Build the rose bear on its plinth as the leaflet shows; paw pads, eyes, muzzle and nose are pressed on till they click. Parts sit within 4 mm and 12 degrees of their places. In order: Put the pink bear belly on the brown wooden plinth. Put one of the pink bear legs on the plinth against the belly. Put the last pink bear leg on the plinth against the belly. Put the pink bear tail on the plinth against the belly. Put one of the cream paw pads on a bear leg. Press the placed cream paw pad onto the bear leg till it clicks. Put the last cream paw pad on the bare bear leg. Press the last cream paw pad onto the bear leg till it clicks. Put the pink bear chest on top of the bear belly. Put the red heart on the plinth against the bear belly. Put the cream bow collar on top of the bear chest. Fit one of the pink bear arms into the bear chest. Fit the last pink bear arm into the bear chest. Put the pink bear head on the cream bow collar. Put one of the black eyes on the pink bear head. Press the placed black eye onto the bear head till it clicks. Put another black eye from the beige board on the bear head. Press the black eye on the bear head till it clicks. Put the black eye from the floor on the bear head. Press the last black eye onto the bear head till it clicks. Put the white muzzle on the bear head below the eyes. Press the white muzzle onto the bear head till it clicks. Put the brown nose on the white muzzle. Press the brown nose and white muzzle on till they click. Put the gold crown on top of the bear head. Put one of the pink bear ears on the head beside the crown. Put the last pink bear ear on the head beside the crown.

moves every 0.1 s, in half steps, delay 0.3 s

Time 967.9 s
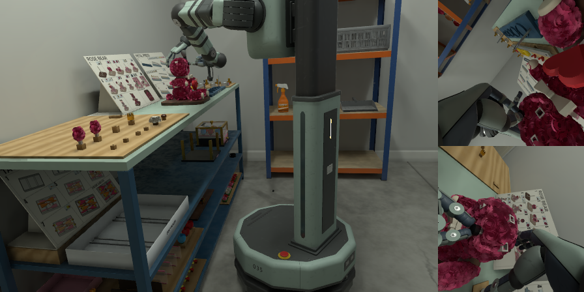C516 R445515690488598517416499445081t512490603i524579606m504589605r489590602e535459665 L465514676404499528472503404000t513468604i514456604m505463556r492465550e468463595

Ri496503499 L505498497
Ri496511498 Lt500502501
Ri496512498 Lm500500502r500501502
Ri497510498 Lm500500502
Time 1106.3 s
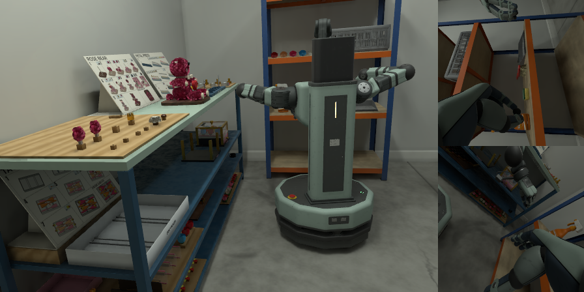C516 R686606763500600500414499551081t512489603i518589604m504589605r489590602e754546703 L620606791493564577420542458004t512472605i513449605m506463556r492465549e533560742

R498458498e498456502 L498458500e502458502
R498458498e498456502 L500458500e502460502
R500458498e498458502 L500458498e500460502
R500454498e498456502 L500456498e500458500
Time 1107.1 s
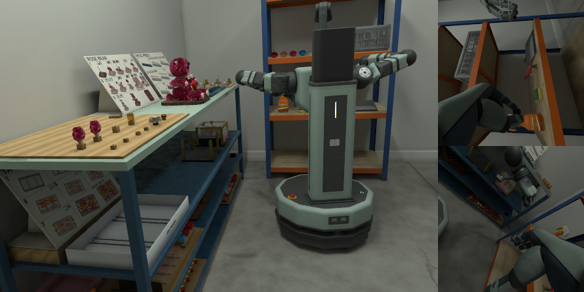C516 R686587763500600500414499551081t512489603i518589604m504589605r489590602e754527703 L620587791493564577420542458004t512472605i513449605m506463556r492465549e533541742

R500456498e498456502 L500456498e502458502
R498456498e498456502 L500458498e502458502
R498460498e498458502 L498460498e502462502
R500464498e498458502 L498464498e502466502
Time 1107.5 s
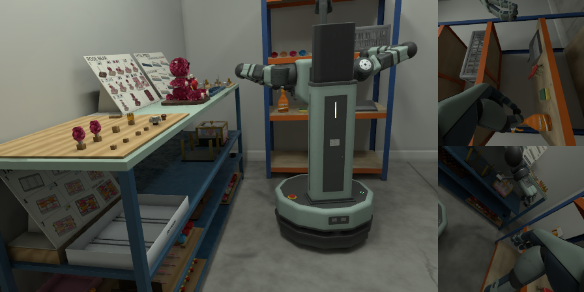C516 R686577763500600500414499551081t512489603i518589604m504589605r489590602e754517703 L620577791493564577420542458004t512472605i513449605m506463556r492465549e533531742

R500470498e498464502 L500472498e503474503
R500476498e498474502 L500478498e503480503
R500484498e498484502 L500484498
R500490498e498490502 L500488498
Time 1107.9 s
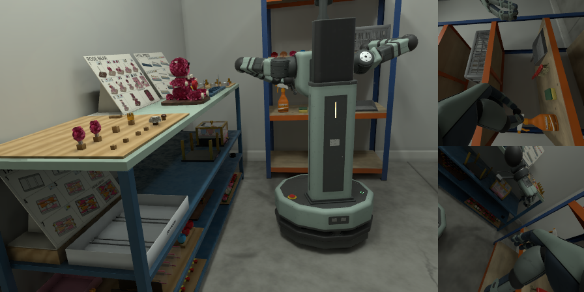C516 R686569763500600500414499551081t512489603i518589604m504589605r489590602e754508703 L620569791493564577420542458004t512472605i513449605m506463556r492465549e533523742

hold
hold
hold
hold
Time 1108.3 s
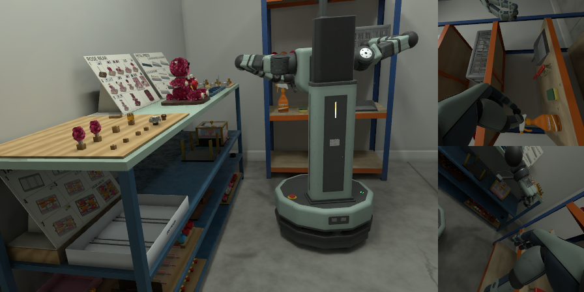C516 R686566763500600500414499551081t512489603i518589604m504589605r489590602e754504703 L620566791493564577420542458004t512472605i513449605m506463556r492465549e534519743

hold
Lt502492498i501506499
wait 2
R498494498 L498496498
R498488498e498488502 L498490498e500492500
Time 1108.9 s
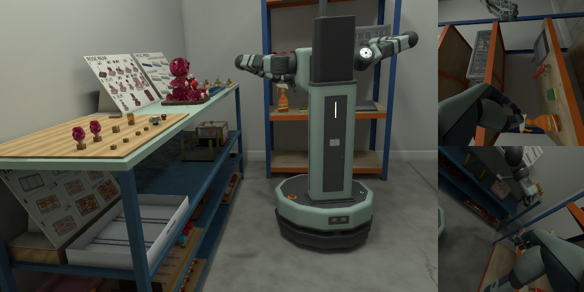C516 R686566763500600500414499551081t512489603i518589604m504589605r489590602e754504703 L620566791493564577420542458004t512472605i513449605m506463556r492465549e534519743

R500478498e498478502 L500478498t500494498e502482502
R500468498e498468502 L500468498e502470502
R500458498e498458502 L500460498e502460502
R498450498e498452500 L500452498e500452500
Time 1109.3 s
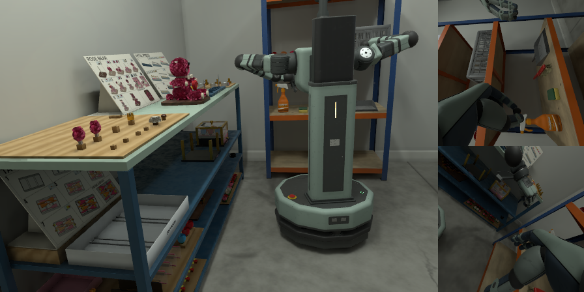C516 R686565763500600500414499551081t512489603i518589604m504589605r489590602e754503703 L620565791493564577420542458003t513471605i513448606m506463556r492465549e534518742

R498446498e498452500 L500446498e500446498
R500448498e498456500 L498448498e500450498
R500454498e498456502 L498454498e500456500
R500456498e498454502 L498456498e500456500
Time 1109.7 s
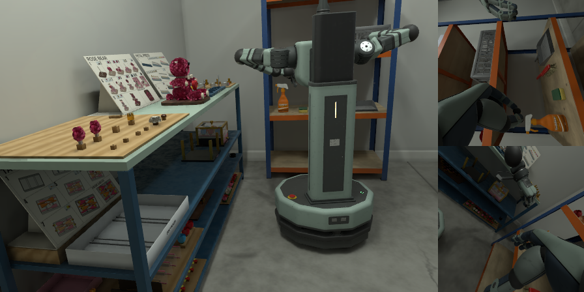C516 R686556763500600500414499551081t512489603i518589604m504589605r489590602e754494703 L620556791493564577420542458003t513471605i513448606m506463556r492465549e534509743

R500454498e498454502 L498456498e500456502
R498454498e498454502 L500456498e502458502
R498458498e498456502 L499458496e502460502
R500458498e498456502 L498456498e500458500
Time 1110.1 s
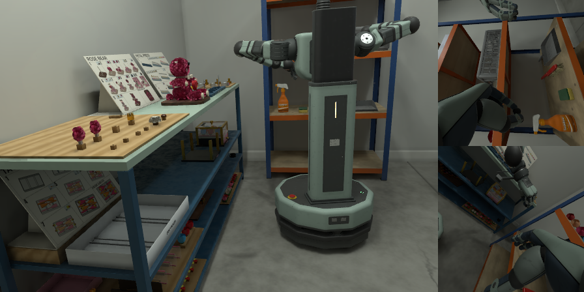C516 R686546763500600500414499551081t512489603i518589604m504589605r489590602e754485703 L620546791493564577420542458003t513471604i513448606m506463556r492465549e533499742

R500454498e498454500 L498454498e500456500
R500454498e498456500 L500456498e502456502
R499458496e498460502 L500458498e502460502
R500458498e498458502 L498458498e500462502
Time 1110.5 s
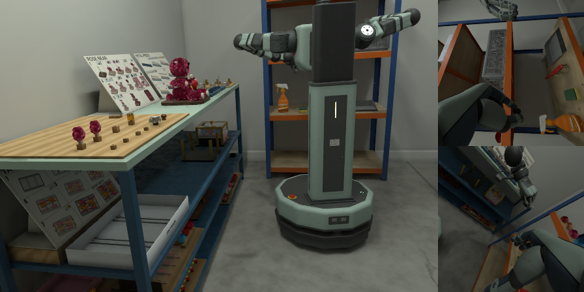C516 R686536763500600500414499551081t512489603i518589604m504589605r489590602e754475703 L620536791493564577420542458003t513471604i513448606m506463556r492465549e533489742

R498456498e498454502 L498456498e500458500
R498456498e498456502 L500458498e502458502
R500458498e498458502 L499460496e502462502
R500464498e498458502 L497462497e502466502
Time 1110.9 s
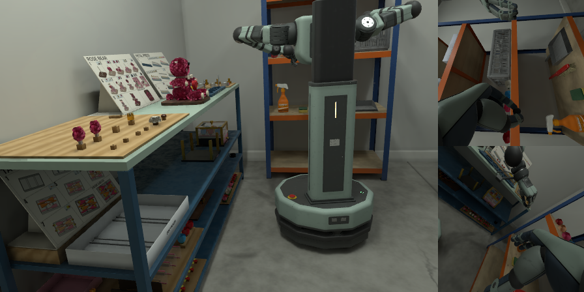C516 R686527763500600500414499551081t512489603i518589604m504589605r489590602e754465703 L620526791493564577420542458003t513471604i513448606m506463556r492465549e533480742

R500470498e499462504 L498470498e503472503
R497480497e499474504 L498480498e504482501
R498490498 L500492498i501508498e502492502
hold
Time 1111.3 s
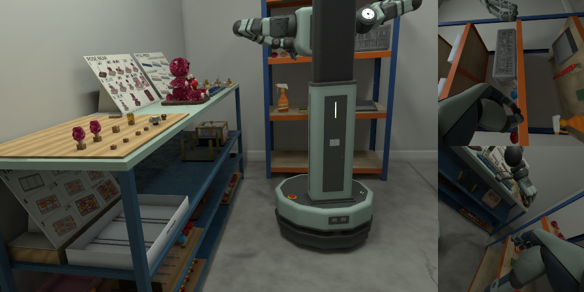C516 R686518763500600500414499551081t512489603i518589604m504589605r489590602e754456703 L620517791493564577420542458003t513471604i513448606m506463556r492465549e533471742

hold
hold
hold
hold
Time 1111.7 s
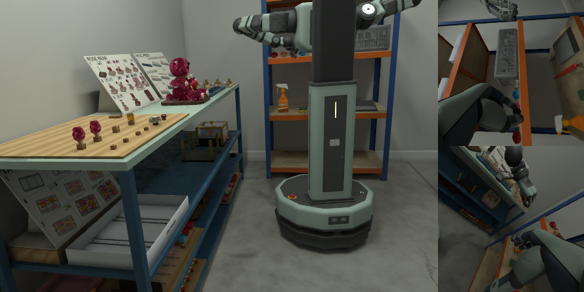C516 R686516763500600500414499551081t512489603i518589604m504589605r489590602e754453703 L620515791493564577420542458003t513472605i513449606m506463556r492465549e534468743

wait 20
B498503503
B494509510
B489516519
B484523527
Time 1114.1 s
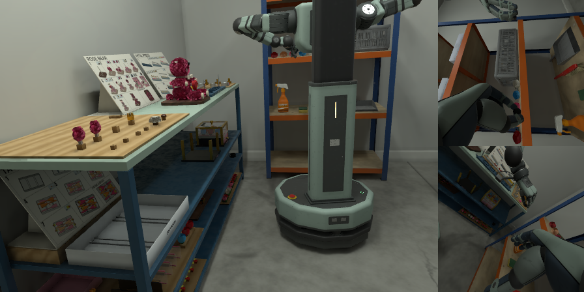C516 R686515763500600500414499551081t512489603i518589604m504589605r489590602e754453703 L620515791493564577420542458003t513472605i513449606m506463556r492465549e534468743

B480529535
B476535542
B471540549
B467545554
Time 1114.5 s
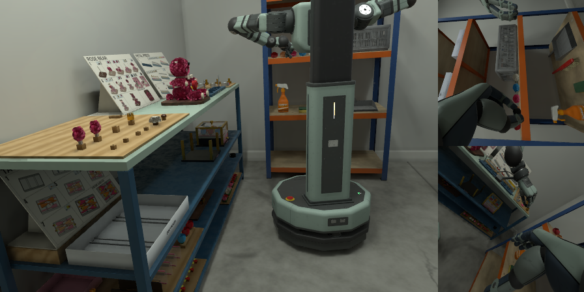C516 R674515762499600500411499546081t512489603i518589604m504589605r489590602e745453705 L607515786489564576422542454003t513472605i513449606m506463556r492465549e523468732

B465548559
B463551562
R499498496 B461553565
B459555567
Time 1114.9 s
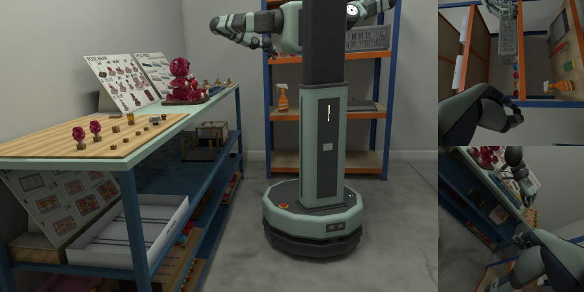C516 R642515754499600500405499532081t512489603i518589604m504589605r489590602e721453708 L572515768478564574430542443003t513472605i513449606m506463556r492465549e497468703

B459555567
B460554566
B461553565
B463551563
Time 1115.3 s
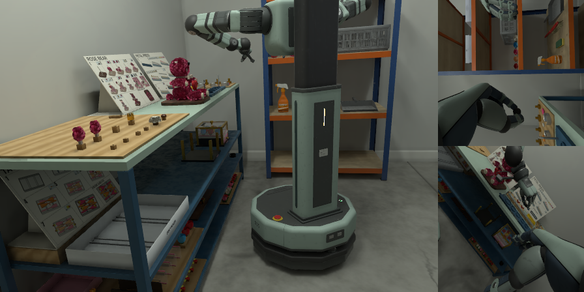C516 R602515736500600500401500513081t512489603i518589604m504589605r489590602e688453707 L530515736464564568443542430003t513472605i513449606m506463556r492465549e470468657

B465547558
B468543553
B472539548
B476534541
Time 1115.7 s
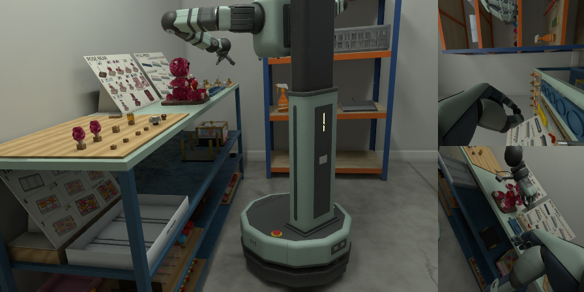C516 R565515710500600500400500493081t512489603i518589604m504589605r489590602e656453699 L495515695451564559458542420003t513472605i513449606m506463556r492465549e452468606

B480528533
B485522526
B490515518
B495508509
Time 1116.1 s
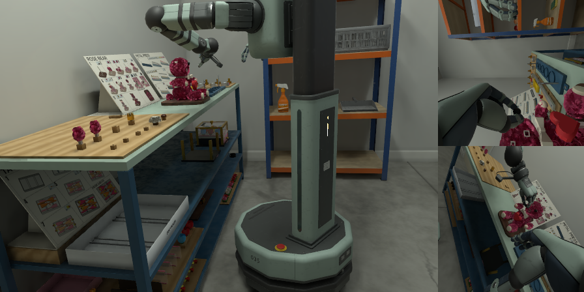C516 R542515685500600500403500478081t512489603i518589604m504589605r489590602e633453689 L475515661443564551470542414003t513472605i513449606m506463556r492465549e446468567

hold
hold
hold
hold
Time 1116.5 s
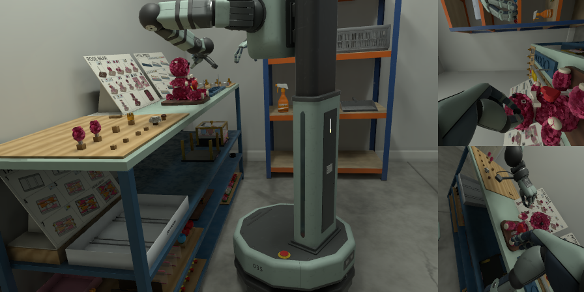C516 R534515675500600500404500472081t512489603i518589604m504589605r489590602e625453684 L469515646440564548475542413003t513472605i513449606m506463556r492465549e445468551

hold
hold
hold
hold
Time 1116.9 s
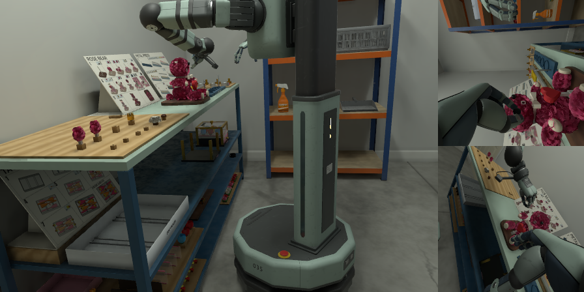C516 R535515676499600500404499472081t512489603i518589604m504589605r489590602e625453684 L469515647440564548475542413003t513472605i513449606m506463556r492465549e445468551

hold
hold
hold
hold
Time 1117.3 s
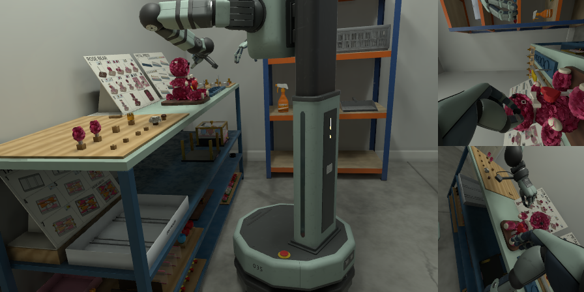C516 R535515676499600500404499472081t512489603i518589604m504589605r489590602e625453684 L469515647440564548475542413003t513472605i513449606m506463556r492465549e445468551

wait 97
R490496502 L500498500
R477492509502498502500 L500498502
R467492517502496502500 L501498504
R458490522502496502500 L499498506
R443486529504494501500 L500498510
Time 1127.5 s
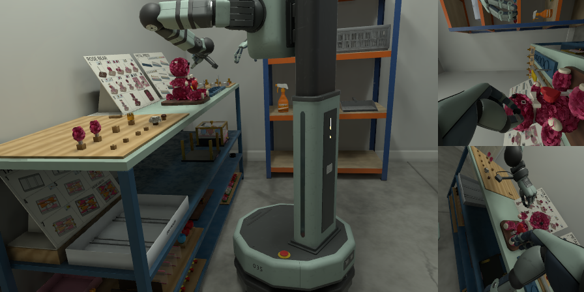C516 R534515676499600500404499472081t512489603i518589604m504589605r489590602e624452685 L469515647440564548475542413003t513472605i513449606m506463556r492465549e445468551

R430482536504494501500 L501498514
R423480539505492503500 L499498515
R423480541505492503500 L499496513
R425480541507494503500 L499496513
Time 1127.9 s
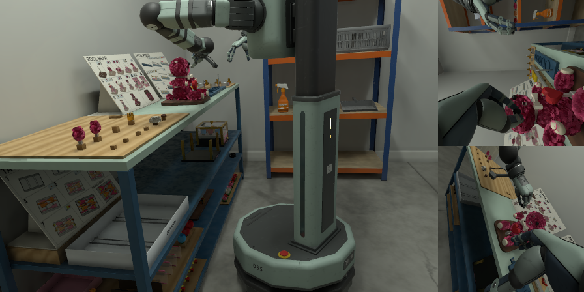C516 R524513682499600502405499469081t512489603i518589604m504589605r489590602e614445686 L469515649440564548475542413003t513472605i513449606m506463556r492465549e445467553

R425476539507494503500 L501498514
R425478539505492503500 L501496514
R422480538505492503500 L499496515
R419486532507490505500 L500496516
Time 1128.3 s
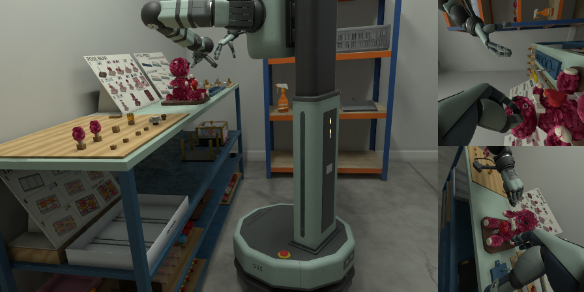C516 R506509691497600506407499463081t512489603i518589604m504589605r489590602e596439687 L469514653440564548475542413003t513472605i513449606m506463556r492465549e446466556

R417494524509490504500 L501496516
R416504516509488504500 L501496514
R412510511510486506500 L501496512
R412514509510488506500 L499496513
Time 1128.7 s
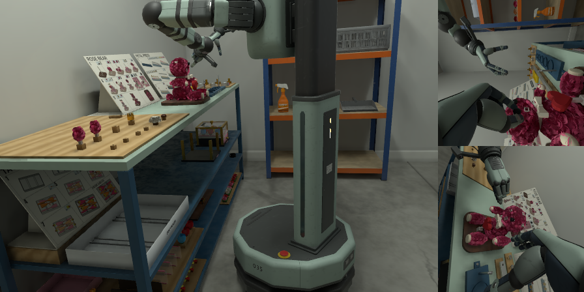C516 R488505700494599509410499457081t512489603i518589604m504589605r489590602e577438685 L468514657440564548475542413003t513472605i513449606m506463556r492465549e447466559

R415514504509488504500 L499496513
R418520489507492503500 L494498511500498502500e502508508
R423526474505496503500 L492498510
R432530462 L489498506
